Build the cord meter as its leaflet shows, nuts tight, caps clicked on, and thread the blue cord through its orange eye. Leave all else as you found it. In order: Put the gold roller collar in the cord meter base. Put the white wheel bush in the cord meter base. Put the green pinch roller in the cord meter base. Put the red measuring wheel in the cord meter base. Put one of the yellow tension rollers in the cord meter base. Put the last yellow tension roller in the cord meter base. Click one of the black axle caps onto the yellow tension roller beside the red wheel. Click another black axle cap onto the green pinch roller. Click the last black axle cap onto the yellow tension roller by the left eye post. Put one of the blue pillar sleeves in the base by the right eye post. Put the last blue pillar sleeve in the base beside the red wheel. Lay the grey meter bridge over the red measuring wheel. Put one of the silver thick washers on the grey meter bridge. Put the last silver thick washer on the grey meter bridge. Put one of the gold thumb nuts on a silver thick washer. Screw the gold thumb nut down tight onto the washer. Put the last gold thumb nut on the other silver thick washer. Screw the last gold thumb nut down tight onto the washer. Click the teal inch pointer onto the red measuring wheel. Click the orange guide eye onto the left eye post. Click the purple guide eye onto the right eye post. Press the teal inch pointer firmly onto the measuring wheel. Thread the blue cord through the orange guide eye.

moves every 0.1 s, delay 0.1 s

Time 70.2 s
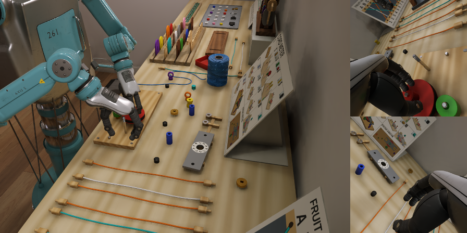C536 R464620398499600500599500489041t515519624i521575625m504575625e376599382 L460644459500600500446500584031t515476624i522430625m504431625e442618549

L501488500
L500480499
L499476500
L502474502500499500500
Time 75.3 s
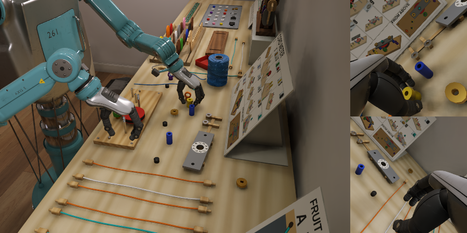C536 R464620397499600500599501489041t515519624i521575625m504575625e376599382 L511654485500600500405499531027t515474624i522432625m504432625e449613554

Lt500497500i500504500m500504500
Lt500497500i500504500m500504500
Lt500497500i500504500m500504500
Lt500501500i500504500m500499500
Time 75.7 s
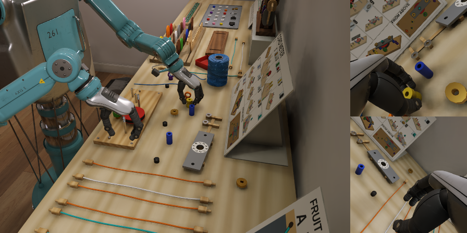C536 R464620397499600500599501489041t515519624i521575625m504575625e376599382 L511654485500600500405499531020t515472624i522436625m504436625e449613554

Li500504500m500499500
Li500504500
Li500504500
Li500505500
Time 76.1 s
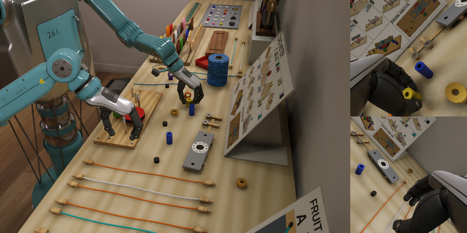C536 R464620397499600500599501489041t515519624i521575625m504575625e376599382 L511654485500600500405499531019t515473624i522441625m504436625e449613554

Li499505500
Lt500496499i499501499m500501499
Lt501492498i499502498m500502499
Lt501493499i500501499
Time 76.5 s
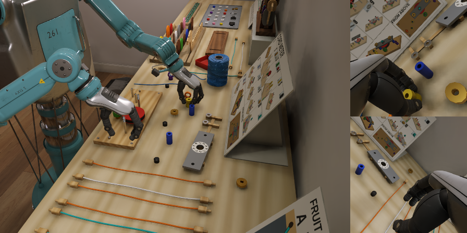C536 R464620397499600500599501489041t515519624i521575625m504575625e376599382 L511654485500600500405499531018t515473624i521444625m504436625e449613554

Li500503499
Li500504499
Lt500495499i500506498m500502500
Lt500493499
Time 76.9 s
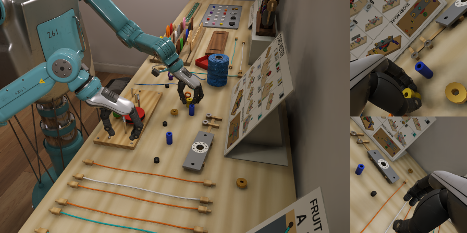C536 R464620397499600500599501489041t515519624i521575625m504575625e376599382 L511654485500600500405499531016t515470624i521443625m504437625e449613554

L500499500t500493498i499506498m501503499
L500495500t501492498
L500489500
L500482500e506495503
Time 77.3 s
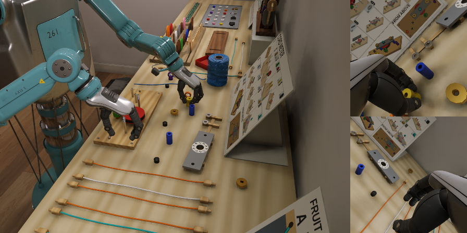C536 R464620397499600500599501489041t515519624i521575625m504575625e376599382 L511653485500600500405499531015t515470624i521444625m504438625e449613554

L500477500e508494503
L499473500e508494501
L498472501e506494501
L490478504500500500500e501498505
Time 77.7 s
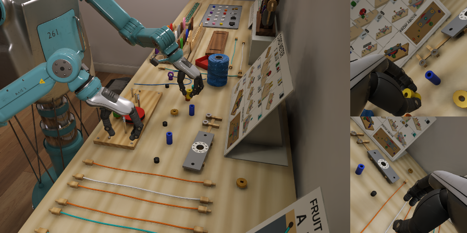C536 R464620397499600500599501489041t515519624i521575625m504575625e376599382 L511643485500600500405500531015t515470624i521444625m505438625e452611555

L481485507e497503510
L475491510i500506498m500503499
L472493511t501491498i500507498
L471493511t501489497m500504499
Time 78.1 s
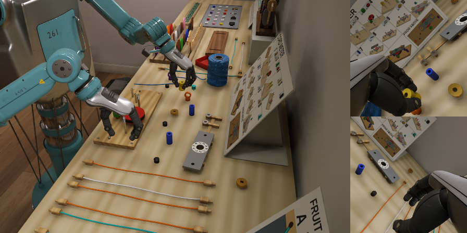C536 R464620398499600500599501489041t515519624i521575625m504575625e376599382 L502637489500600500405500531014t515470624i521444625m504438625e451611559

L470494511i500507497
L470495510
L471495509t501489497
L470496507
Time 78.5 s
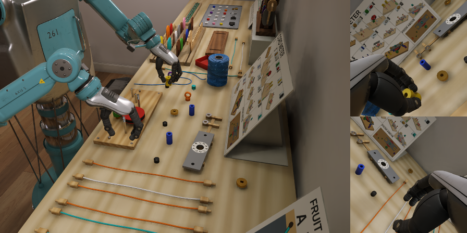C536 R464620398499600500599500489041t515519624i521575625m504575625e376599382 L490634493500600500405500531014t515470624i522445625m504438625e446615564

L469498504
L468499502
L469499502
L468499502e491505501
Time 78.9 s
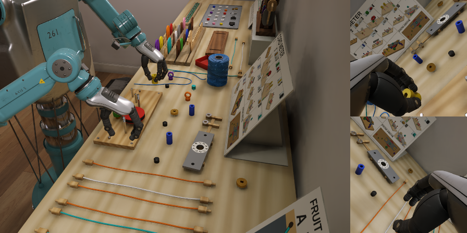C536 R464620397499600500599501489041t515519624i521575625m504575625e376599382 L476633495500600500405500531014t515470624i522445625m504438625e441618566

L468500502
L468500502
L469500501
L475503502
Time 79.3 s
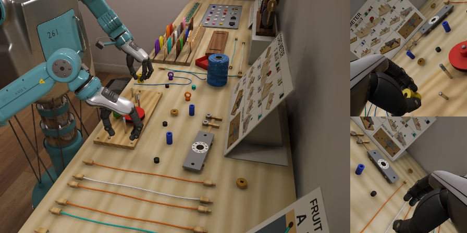C536 R464620397499600500599501489041t515519624i521575625m504575625e376599382 L463633495500600500405500531014t515470624i522445625m504438625e437621566

L482508502
L488510503i499506498m500505498
L493508502
L497504501
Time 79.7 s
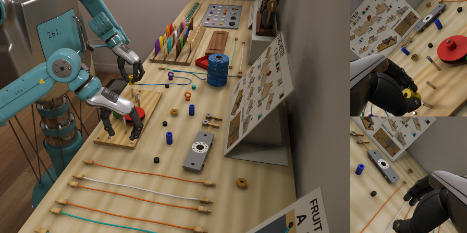C536 R464620398499600500599501489041t515519624i521575625m504575625e376599382 L455636496500600500405500531014t515470624i522445625m504438625e432623567

hold
L500501500
hold
hold
L500502500
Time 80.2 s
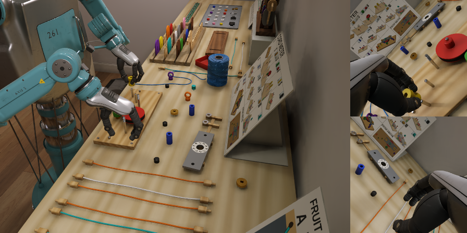C536 R464620398499600500599501489041t515519624i521575625m504575625e376599382 L455636496500600500405500531014t515470624i522445625m504438625e431623568

L500504500
L500505500
L500505500
L499505499
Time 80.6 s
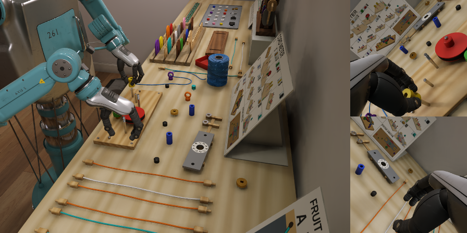C536 R464620398499600500599501489041t515519624i521575625m504575625e376599382 L455637496500600500405500531014t515470624i522445625m504438625e431623569

L499505499
L500504500
hold
L500502500
